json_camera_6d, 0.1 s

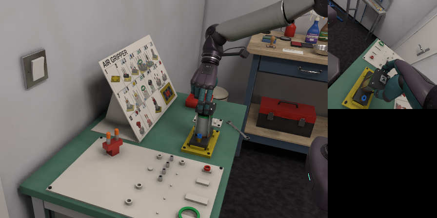R 139 -11 1028, -6 89 46, -33 41 -85, 52, tips 16 14 124, 23 81 125, 6 81 125, -10 42 57, -21 40 52. Base. Camera 588, 6 -89 -46
{"arm": {"position": [0.139, -0.011, 1.028], "rotation": [0.942, 0.203, -0.269, -0.331, 0.412, -0.849], "gripper": 0.052, "thumb": [0.016, 0.014, 0.124], "index": [0.023, 0.081, 0.125], "middle": [0.006, 0.081, 0.125], "ring": [-0.010, 0.042, 0.057], "little": [-0.021, 0.040, 0.052]}, "base": [0.000, 0.000, 0.000]}

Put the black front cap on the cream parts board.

{"arm": {"position": [0.140, -0.039, 1.014], "rotation": [0.941, 0.203, -0.269, -0.332, 0.412, -0.849], "gripper": 0.037, "thumb": [0.018, 0.046, 0.116], "index": [0.023, 0.064, 0.122], "middle": [0.006, 0.064, 0.121], "ring": [-0.011, 0.043, 0.056], "little": [-0.021, 0.040, 0.051]}, "base": [0.000, 0.000, 0.000]}
